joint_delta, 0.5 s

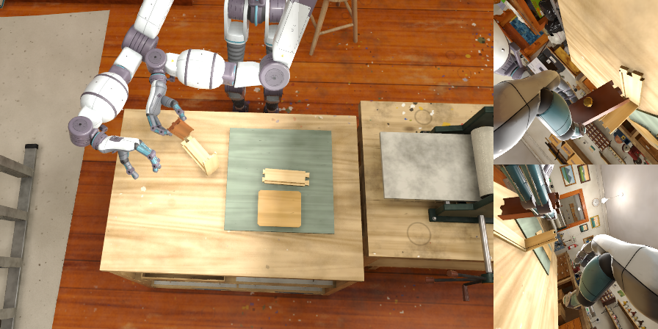R joints 31 27 7 77 101 -85 -113, 715 -320 176, 59 54 -60, -22 82 53, 82, tips 21 7 153, 30 109 155, 6 110 155. L joints 44 -9 -86 87 -47 -104 -17, 528 -247 168, 66 75 0, -72 64 26, 53, tips 20 -19 153, 29 -92 155, 6 -92 155. Torso joints 560. Base. Camera 1197 116 1636, -34 -5 -94, -11 99 -2

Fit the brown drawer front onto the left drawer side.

R500500500501500500500501t500500500i500500500m500499499 L487505497485497526511485t502459489i500527493m501516495 B500500500
